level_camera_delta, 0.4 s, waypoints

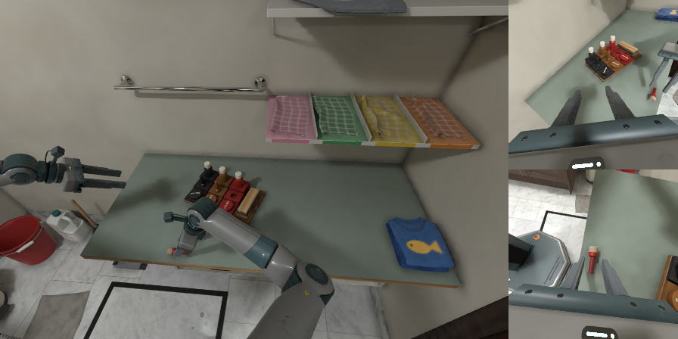R -290 783 401, -49 87 4, 8 0 100, 42. L -511 614 581, 63 65 44, 57 0 -82, 60. Base. Camera 834, -2 71 71, 100 3 0

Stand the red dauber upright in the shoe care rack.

R503533498500498501500 L500500500 B500500500
